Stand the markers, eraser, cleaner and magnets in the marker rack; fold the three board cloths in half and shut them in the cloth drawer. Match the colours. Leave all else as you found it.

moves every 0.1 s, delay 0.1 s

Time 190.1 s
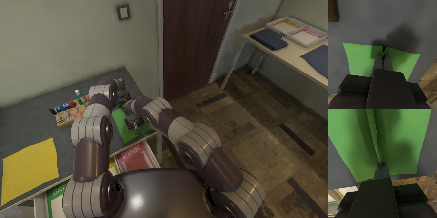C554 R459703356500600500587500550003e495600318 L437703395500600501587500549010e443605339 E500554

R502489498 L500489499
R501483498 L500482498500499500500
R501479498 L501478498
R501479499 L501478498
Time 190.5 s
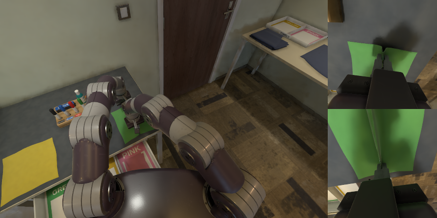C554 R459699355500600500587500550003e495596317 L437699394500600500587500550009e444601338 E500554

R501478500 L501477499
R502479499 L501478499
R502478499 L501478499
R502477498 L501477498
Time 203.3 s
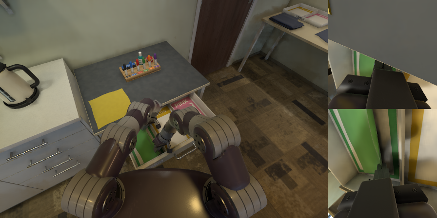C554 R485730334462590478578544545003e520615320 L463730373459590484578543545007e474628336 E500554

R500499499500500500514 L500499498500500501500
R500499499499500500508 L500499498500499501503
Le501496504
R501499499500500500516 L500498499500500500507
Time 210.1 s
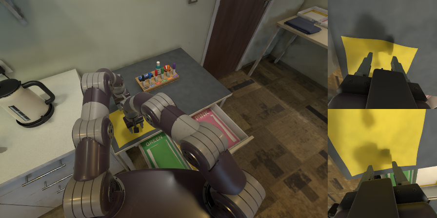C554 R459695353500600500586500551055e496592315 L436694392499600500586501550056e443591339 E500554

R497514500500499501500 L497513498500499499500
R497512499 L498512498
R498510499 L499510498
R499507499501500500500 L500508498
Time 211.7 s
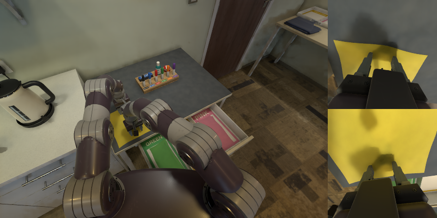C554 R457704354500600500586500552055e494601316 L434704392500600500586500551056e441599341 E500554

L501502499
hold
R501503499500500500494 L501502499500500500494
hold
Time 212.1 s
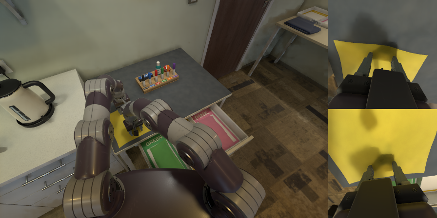C554 R457704354500600500586500552055e494601317 L434704392500600500586500551053e441599341 E500554

R501502499
hold
R502502499500500500493 L501501499500500500492
hold
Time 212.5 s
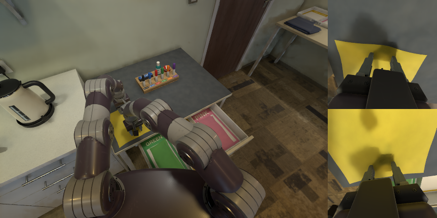C554 R457704354500600500586500552044e494601317 L434703392500600500586500551044e442599341 E500554

L501502499
hold
R502502499500500500493 L501502499500500500493
R502503499
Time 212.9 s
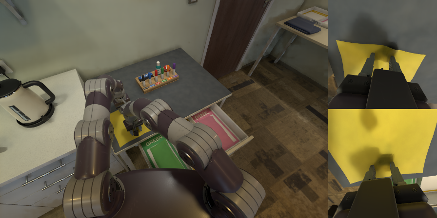C554 R457704354500600500586500552038e494601317 L435703392500600500586500551038e442599341 E500554

hold
hold
R501502499500500500493 L501501499500500500493
L501502499
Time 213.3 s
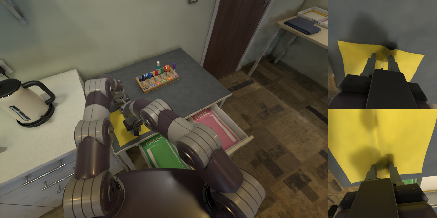C554 R457704354500600500586500552032e494601317 L434703392500600500586500551032e442599341 E500554

hold
hold
R502503499500500500492 L501502499500500500493
hold
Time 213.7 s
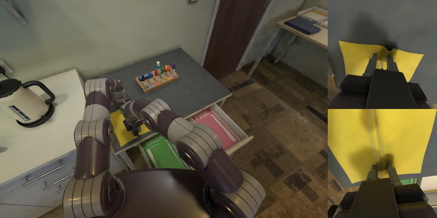C554 R457704354500600500586500552025e494601317 L434703392500600500586500551026e442599341 E500554

R502502498
hold
R501503499499500500494 L500502499500500500493
hold
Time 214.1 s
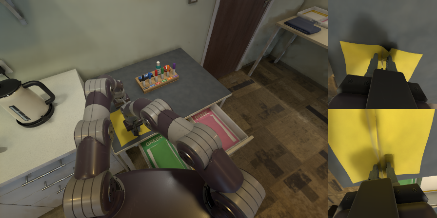C554 R457704354500600500586500552020e494600316 L435703392500600500586500551020e442599341 E500554

R501502498500500500500
hold
R501503499500500500493 L501502499500500500492
hold
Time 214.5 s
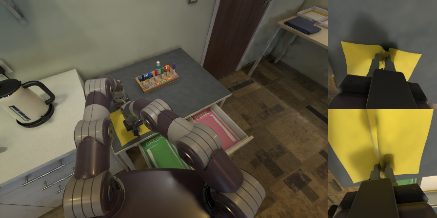C554 R457704354500600500586500552013e494601316 L434703392500600500586500551013e441599341 E500554

R502502499
hold
R501502499500500500495 L501502499500500500495
R501503498
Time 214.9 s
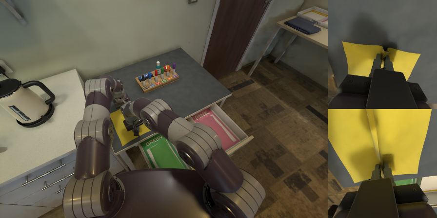C554 R457704354500600500586500552007e494601317 L434703392500600500586500551007e442599341 E500554

hold
hold
R501502498500500500495
hold
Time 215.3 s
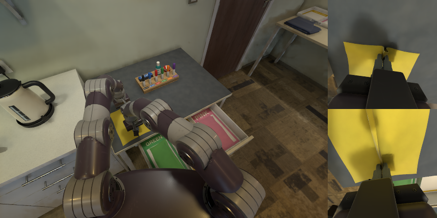C554 R457704354500600501585500552003e494601316 L434704392500600500586500551007e441599341 E500554

hold
R502503499
hold
hold
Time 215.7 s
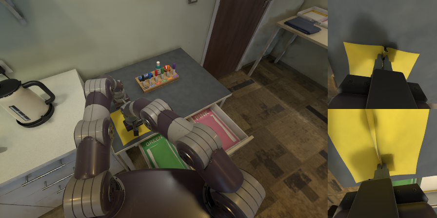C554 R457704354500600501585500552003e494601316 L434703392500600500586500551007e442599341 E500554

R502502498
hold
hold
R501503498
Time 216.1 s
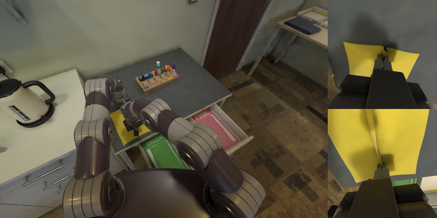C554 R457704354500600501585500552003e494600316 L435703392500600500586500551007e442599341 E500554

hold
hold
hold
hold
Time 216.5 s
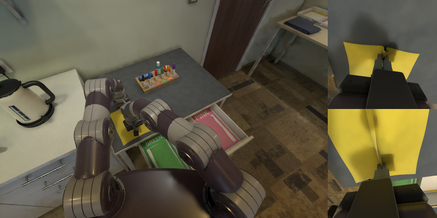C554 R457704354500600501585500552003e494601316 L434704392500600500586500551007e441599341 E500554

R502502499
hold
hold
R502503498
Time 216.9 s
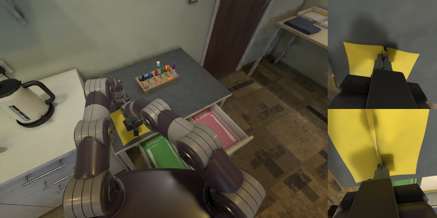C554 R457704354500600501585500552003e494601316 L435703392500600500586500551007e442599341 E500554

hold
hold
hold
hold
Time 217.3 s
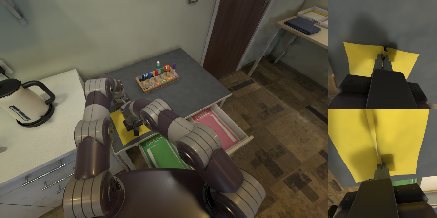C554 R457704354500600501585500552003e494600316 L434704392500600500586500551007e442599341 E500554

hold
hold
hold
R502502498
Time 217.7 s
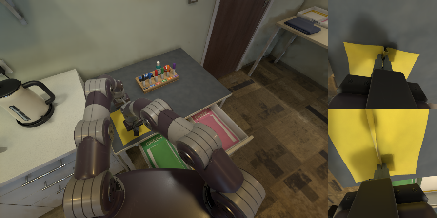C554 R457704354500600501585500552003e494600316 L434703392500600500586500551007e442599341 E500554

hold
R502503498499500500500
hold
hold
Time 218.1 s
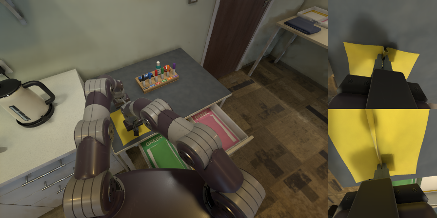C554 R457704354499600500585500552003e494600316 L434703392500600500586500551007e442599341 E500554

hold
hold
hold
hold
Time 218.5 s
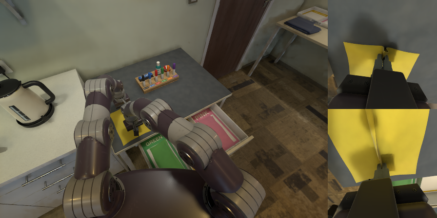C554 R457704354499600500585500552003e494601317 L434703392500600500586500551007e442599341 E500554

hold
hold
hold
hold
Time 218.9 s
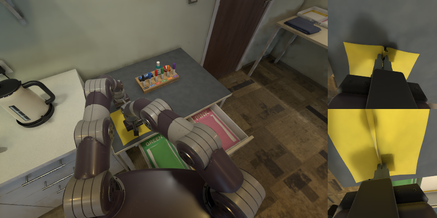C554 R457704354499600500585500552003e494601317 L434703392500600500586500551007e442599341 E500554

hold
hold
hold
hold
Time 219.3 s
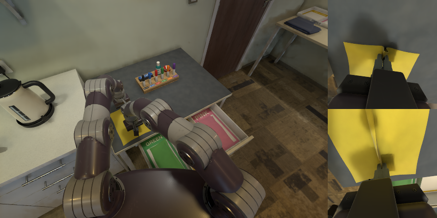C554 R457704354499600500585500552003e494601317 L434703392500600500586500551007e442599341 E500554

hold
hold
hold
hold
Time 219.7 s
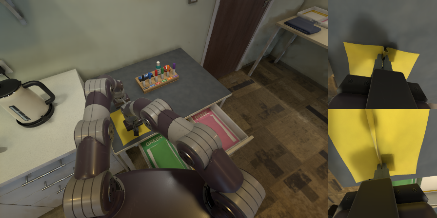C554 R457704354499600500585500552003e494601317 L434703392500600500586500551007e442599341 E500554

hold
hold
hold
hold
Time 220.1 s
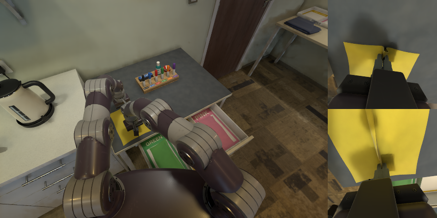C554 R457704354499600500585500552003e494601317 L434703392500600500586500551007e442599341 E500554

hold
hold
hold
hold
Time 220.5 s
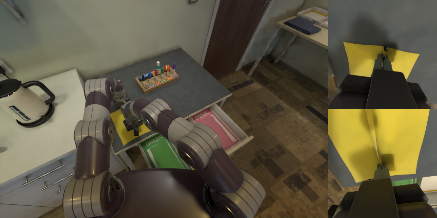C554 R457704354499600500585500552003e494601317 L434703392500600500586500551007e442599341 E500554

hold
hold
R501501498 L501500498
R501499498 L501498498
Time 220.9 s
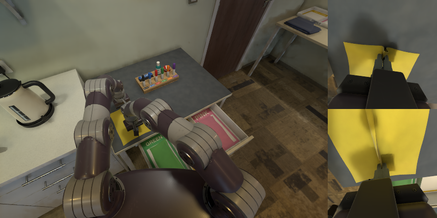C554 R457704354499600500585500552003e494601317 L434703392500600500586500551007e442599341 E500554

R501494498 L501494499499500500495
R501490499 L501490499
R501488499 L501488499
R502489498 L501489499
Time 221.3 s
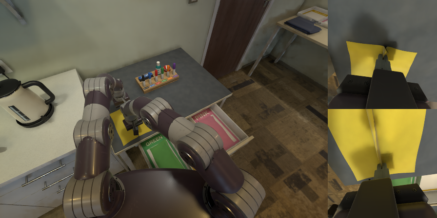C554 R457701354500600500585500552003e494599316 L435701391500600499586500551003e442597340 E500554

R501491499 L501491499
R501494499 L501494499
hold
hold
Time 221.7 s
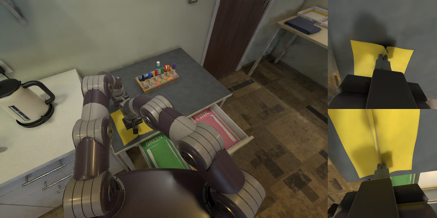C554 R457698353500600500585500552003e495596315 L435698391500600499586500551003e442595340 E500554

hold
R501496500500501500500 L501496499501499501500
R500493500 L501493500
R500488499 L500488500501500500500
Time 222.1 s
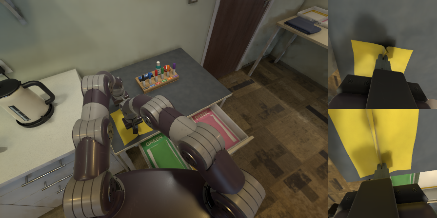C554 R457697354500600500586500551003e495595315 L435697391500600500585500552003e442594339 E500554

R501484498 L500484499
R501481498 L501480499
R501479498 L502479499
R502478498 L502478499
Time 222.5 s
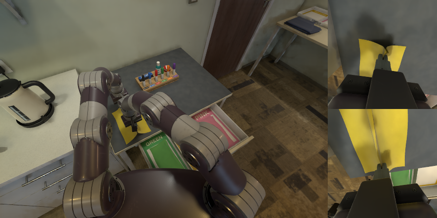C554 R457690353500600500586500551003e496591314 L435691392500600501585500552003e442589338 E500554

R503478499 L502479498
R503477499500500499500 L503477498
R504476498 L504476498
R505477497 L506477497
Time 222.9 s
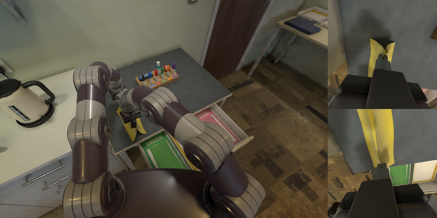C554 R458681353500600500586500551003e497584313 L436681391500600501585500552003e443582336 E500554

R508479497 L508478497
R513482497 L513481496
R519485496 L518484495
R524489495 L523488495
